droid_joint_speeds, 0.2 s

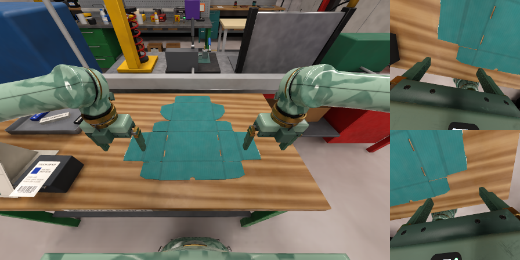R joints 110 55 -102 126 126 -102 101, 393 -223 147, 0 0 -100, 0 -100 0, 110. L joints 98 57 -88 127 128 -112 106, 390 226 148, 0 -1 -100, 0 -100 1, 110. Torso joints 323. Base. Head 0 48. Camera 150 0 497, 66 0 -75, 0 -100 0

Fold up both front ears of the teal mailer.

[-0.30, -0.02, -0.05, 0.03, -0.41, 0.20, -0.01, 0.36, -0.32, 0.06, -0.03, 0.04, -0.42, 0.20, -0.10, 0.36, 0.000, 0.000, 0.000, 0.00, 0.00, 0.00]
